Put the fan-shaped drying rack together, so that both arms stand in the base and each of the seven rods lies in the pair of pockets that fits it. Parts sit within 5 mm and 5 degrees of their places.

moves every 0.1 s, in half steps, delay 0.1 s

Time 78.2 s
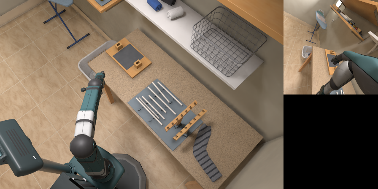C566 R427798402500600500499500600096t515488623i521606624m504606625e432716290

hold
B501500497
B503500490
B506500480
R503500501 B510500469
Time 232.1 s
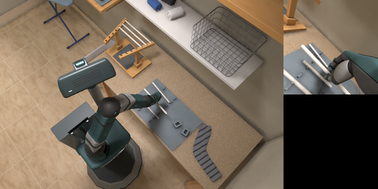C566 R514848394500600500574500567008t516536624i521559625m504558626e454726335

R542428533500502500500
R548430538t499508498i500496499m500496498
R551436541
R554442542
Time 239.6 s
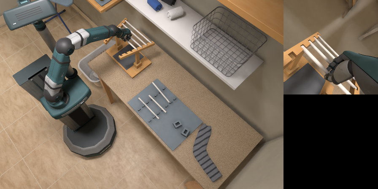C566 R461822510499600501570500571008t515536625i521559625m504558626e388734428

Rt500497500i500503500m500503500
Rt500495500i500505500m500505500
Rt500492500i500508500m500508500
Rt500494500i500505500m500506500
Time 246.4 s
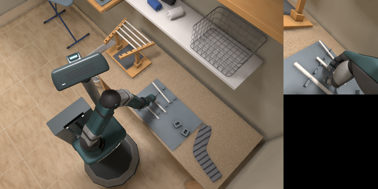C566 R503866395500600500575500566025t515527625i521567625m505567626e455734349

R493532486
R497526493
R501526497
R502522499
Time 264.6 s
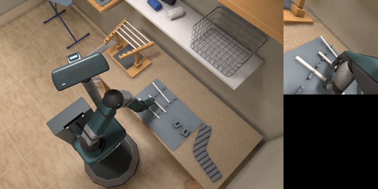C566 R502870392500600500576500565011t517528607i517565608m506543574e457735349

R500502500
hold
R500502500
hold
R500502500
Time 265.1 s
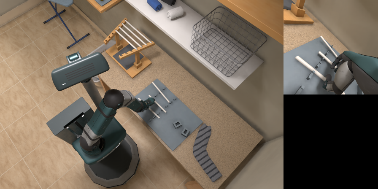C566 R502870392500600500576500565011t517528607i517566608m506543574e458736350

hold
R500504500
hold
R497502499
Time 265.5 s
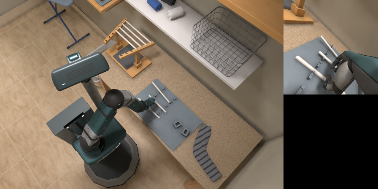C566 R502871392500600500576500565011t517528607i517566608m506543574e458736350

R497502499
R499504498
R500506500
hold
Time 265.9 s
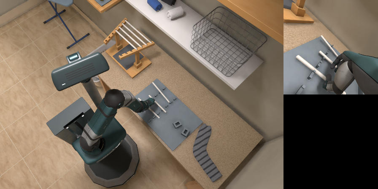C566 R502871392500600500576500565011t517528607i517566608m506543574e458736350

R500504500
R499504498
R499504498
R500506500
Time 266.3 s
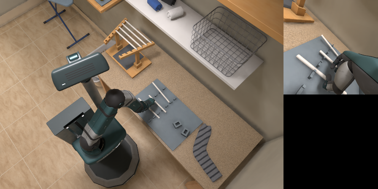C566 R502872392500600500576500565011t517528607i517566608m506543574e459737351

hold
R500502500
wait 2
R499508498
R501516497
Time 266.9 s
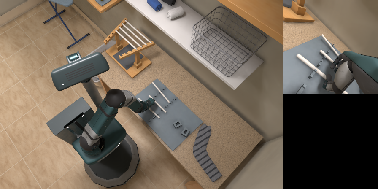C566 R502873392500600500576500565011t517528607i517566608m506543574e460738351

R501524497
R499528498
R500526500
R500524500500500500500
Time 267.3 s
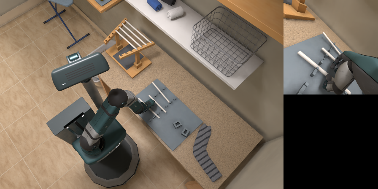C566 R502878392500600500576500565011t517528607i517566608m506543574e462741353

R501520497
R501516497
R499512498
R499508498
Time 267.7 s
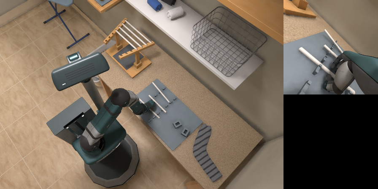C566 R502882392500600500576500565011t517528607i517566608m506543574e465744355

R500504500
R500502500
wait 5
R500502500t501505500i501495501
hold
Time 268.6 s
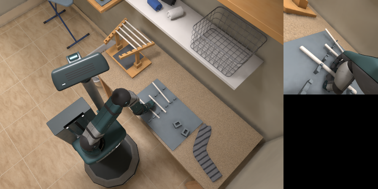C566 R502883392500600500576500565011t517528607i517565607m506543574e465745356

R500504500
R499504498i500495500
Rt500501500i500495500
Rt499498500i500495500
